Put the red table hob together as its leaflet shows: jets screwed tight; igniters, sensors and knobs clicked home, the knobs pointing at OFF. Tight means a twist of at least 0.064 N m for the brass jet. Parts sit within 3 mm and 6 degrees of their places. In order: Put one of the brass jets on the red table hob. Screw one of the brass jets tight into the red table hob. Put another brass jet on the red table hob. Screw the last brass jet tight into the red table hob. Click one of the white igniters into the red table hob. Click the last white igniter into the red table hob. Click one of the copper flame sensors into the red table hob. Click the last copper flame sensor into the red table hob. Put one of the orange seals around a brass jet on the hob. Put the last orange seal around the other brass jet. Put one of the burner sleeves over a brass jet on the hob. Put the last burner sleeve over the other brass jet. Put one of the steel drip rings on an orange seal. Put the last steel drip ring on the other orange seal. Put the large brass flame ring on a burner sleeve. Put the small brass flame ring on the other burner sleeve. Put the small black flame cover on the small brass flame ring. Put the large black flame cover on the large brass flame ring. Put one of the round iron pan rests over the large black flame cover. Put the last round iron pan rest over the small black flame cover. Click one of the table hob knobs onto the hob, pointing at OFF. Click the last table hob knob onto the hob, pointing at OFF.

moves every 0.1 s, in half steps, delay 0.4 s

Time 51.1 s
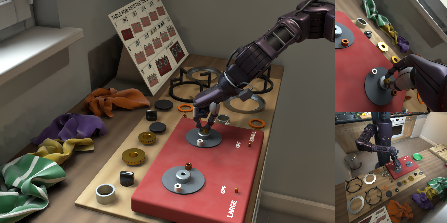C529 R523623450500600500402500520000t506531605i519548605m505538558r492535552l482534548e595567493

Ri499488496
Rt503499500i499501500
Rt502496500i499504500
Rt501496499i499505499
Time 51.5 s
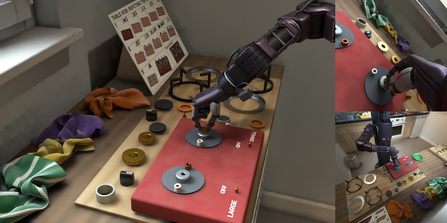C529 R523623451500600500402500520002t509530605i515550605m505538558r492535552l482534548e595567493

Rt498497499i502503499
R501500498t493500500i507500500
Rt489504500i510497500
Rt489506500i509495500
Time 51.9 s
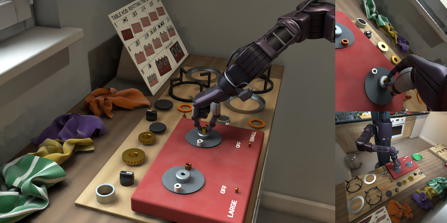C529 R523623451500600500402500520006t512527605i513553605m505538558r492535552l482534548e595567493

Rt496507500i504494500
Rt504510499i498491498
Rt510512498i494488496
Rt512508499i495491497
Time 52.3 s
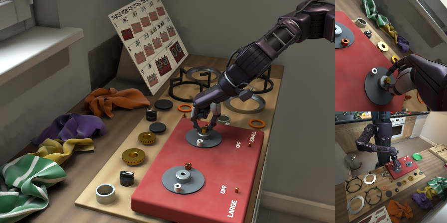C529 R523623451500600500402500520006t504527604i521553605m505538558r492535552l482534548e595567493

hold
Rt511507498
Ri497492497
Rt510510497i496491496
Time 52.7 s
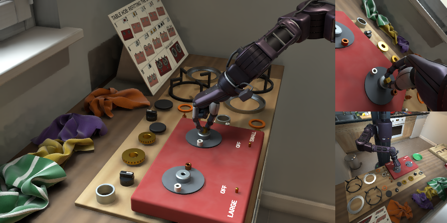C529 R523623451500600500402500520000t503534604i521547604m505538558r492535552l482534548e595567493

Rt510511496i496490496
hold
Rt509513495
hold
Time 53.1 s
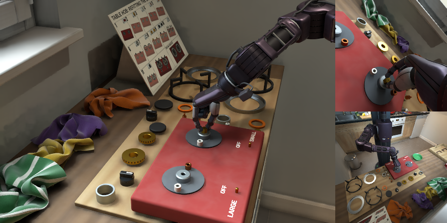C529 R523623451500600500402500520000t506531605i519548605m505538558r492535552l482534548e595567493

Rt503500500i498501500
Rt503498500i498503500
Rt502496499i498505499
Rt500497499i500504499
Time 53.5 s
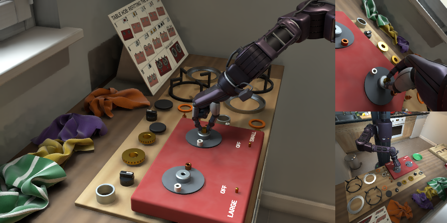C529 R523623451500600500402500520002t510529605i515550605m505538558r492535552l482534548e595567493

Rt495498500i505502500
Rt491502500i509498500
Rt489505500i510495500
Rt493507500i506494500
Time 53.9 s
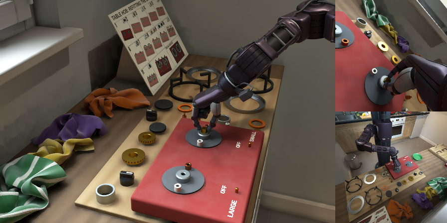C529 R523623451500600500402500520007t512527604i513554605m506538558r492535552l482534548e595567493

Rt500509500i500492499
Rt508511498i496489497
Rt511512497i494487496
Rt512507499i496492498
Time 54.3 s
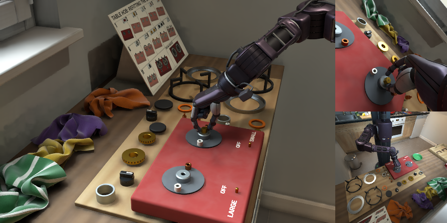C529 R523623451500600500402500520004t502528604i523552605m505538558r492535552l482534548e595567493

Rt511506499
Rt511508498i497492497
Ri497491496
R501500496t510510496i497490495
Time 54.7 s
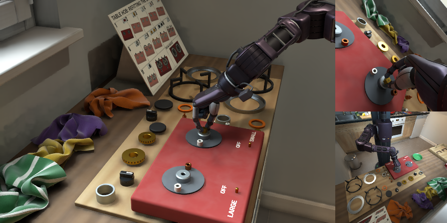C529 R523623451500600500402500520000t503534604i520547605m505538558r492535552l482534548e595567493

Rt510512495i497490495
Ri497489495
hold
hold
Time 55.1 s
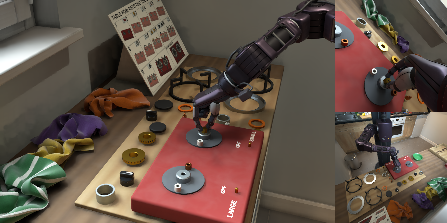C529 R523623451500600500402500520000t507531605i518549606m505538558r492535552l482534548e595567493

Rt502499500i500502500
Rt502496500i499505500
Rt502496500
Rt497497500i503503500
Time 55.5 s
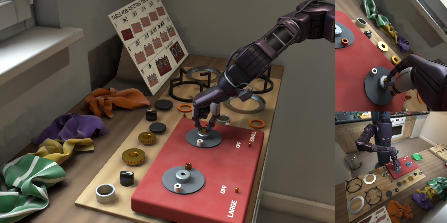C529 R523623451500600500402500520002t511529605i513550605m505538558r492535552l482534548e595567493

Rt492500500i508499500
Rt489504500i511496500
Rt491506500i509495500
Rt498508499i503493499
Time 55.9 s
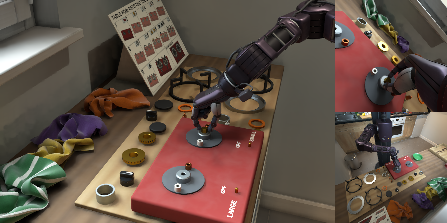C529 R523623451500600500402500520008t512526605i513555605m506538558r492535552l482534548e595567493

Rt506511499i497490498
Rt511513497i494487496
Rt512507499i495492497
hold
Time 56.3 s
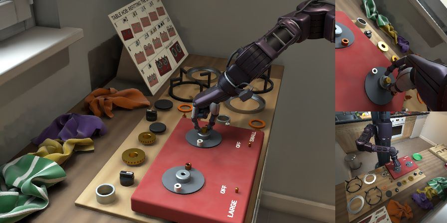C529 R523623451500600500402500520003t501529605i524551605m505538558r492535552l482534548e595567493

Rt511507498i496493497
Rt511509497
Ri496492496
Rt512511496i497491496
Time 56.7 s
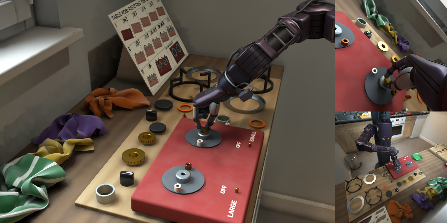C529 R523623451500600500402500520000t504533604i521546605m505538558r492535552l482534548e595567493

Ri497490496
Rt512512496
hold
Rt509512496i500490496
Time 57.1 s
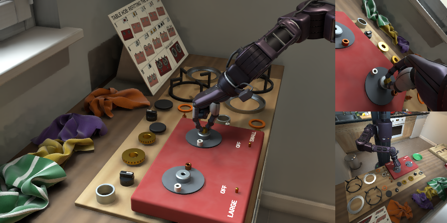C529 R523623450500600500402500520000t504532604i518548605m505538558r492535552l482534548e595567493

Rt509505498i499496498
Rt509497500i498504500
Rt509494501i497507500
hold
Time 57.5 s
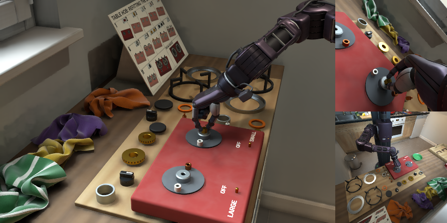C529 R523623450500600500402500520000t504531604i515548605m505538558r492535552l482534548e595567493

Rt502498500i499503500
hold
hold
hold
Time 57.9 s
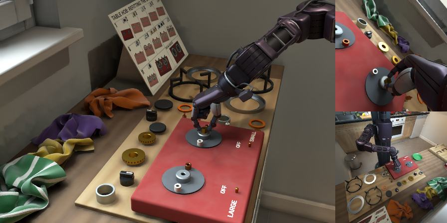C529 R523623450500600500402500520007t511526604i513554605m505538558r492535552l482534548e595567493

Rt501499500i500499500m500499503r500500502l500500501
Rr500499503
R501500496500498500500t501497500i500501500
R501500496500472500500m500500502
R501500496501438498500l501499502
R503498499501412498500
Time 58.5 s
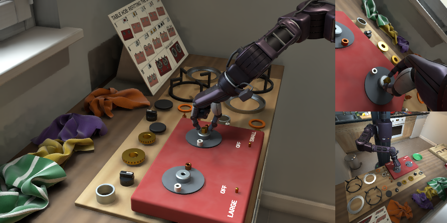C529 R523623451500600500402500520009t512524604i513555605m506537559r492535553l482534548e595567493

R500498500500408500500m500500501l500500501
R497500501499424502500l500499500
R494502500499446502500
R496502501499472502500l501500500
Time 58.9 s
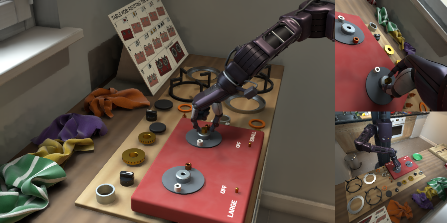C529 R523624450501600500400501494012t513522604i513556605m506537562r492534555l482533550e597567494

R498502499
R501500498500498500500
Rt500502500i500498500
Rt500504500i500497500
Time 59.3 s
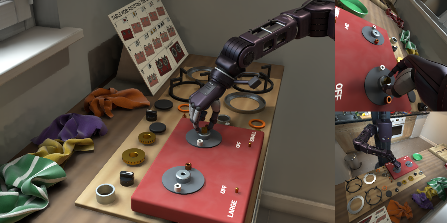C529 R523624451500600500413500450012t513522604i513556605m506537562r492534555l482532550e599566496

Ri500497500
Ri500497500
Rt500503500i500497500
Ri500497500
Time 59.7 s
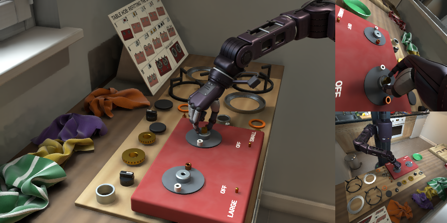C529 R523624451500600500414500448011t513523604i513556605m506537562r492534555l483533550e599567496

Rt499503500i500496500
Rt499498500i500496500
Rt500501500i500499500
Rt501508498i501493498m500500499r500500499l500500499
Rt501515495i502487494m500500497r500500497l500500498
R501500498500510500500t502517494i503484493
R501498498500520500500m500500497l500500498
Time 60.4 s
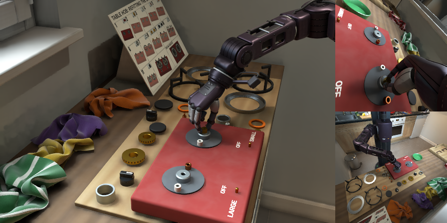C529 R523624451500600500414500448006t512526604i513550606m506537562r492534555l483533550e599567496

R501498498500528500500t502516495i503484494m500500497r500500498l501500498
R501498498502530501500r500500498
R501498498502532501500t502517494m500500497r500500498l500500498
R501498496500532500500
R501498496500532500500t504516494m500500498r500500498l500500498
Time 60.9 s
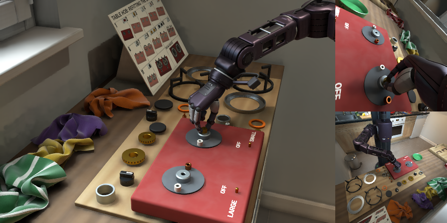C529 R523624451500600500411500454002t512528604i513549605m506537559r492534553l482533548e599567496

R501498498500530500500m500500498r500500498e495496496
R501498498500530500500
R501498498500530500500t507516494m500500498r500501498l500501499
R501498498502532501500
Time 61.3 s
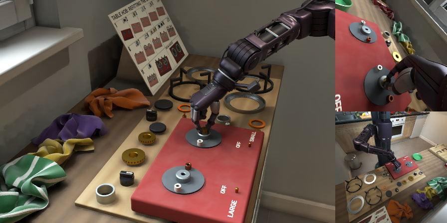C529 R523624451500600500404500473002t510528604i515549605m506537556r492534551l482533546e599566496

R501498498502530501500
R501498498500524500500t510517494m500501499r500501499l500501499
R501498498500518500500
R501498498500512500500
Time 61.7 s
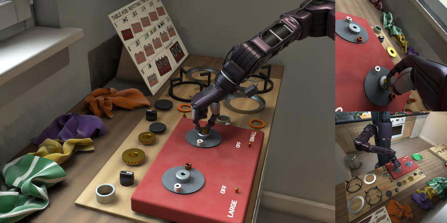C529 R523624451500600500400500493002t509528604i515549605m506537554r492534549l482533544e597566495

R501498498500498500500t512518494r499501499
hold
Rt513518494
hold
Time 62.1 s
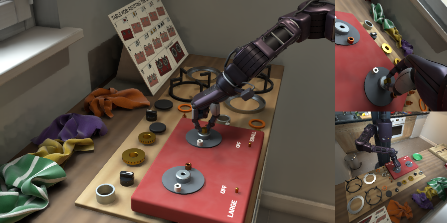C529 R523624451500600500401500510002t508528604i515548605m506538553r492535547l482535543e596567493

hold
Rt511515495i500488495
Rt505506499i500495499
Rt500499500i500501500
Rt500497500i501503500
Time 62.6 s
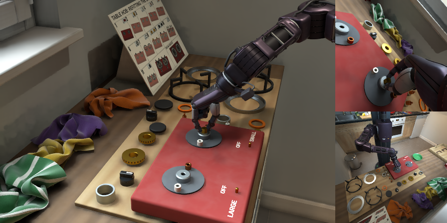C529 R523624451500600500400500509002t508528604i515548605m506538552r491536547l482535543e596567494

R501500498t500495500i500505500
Rt503492500i499509500m500499504r500500501l500500501
Rt504494500i498507500m500498506r500498505l500498504
Rm500499507r500499504l500499503
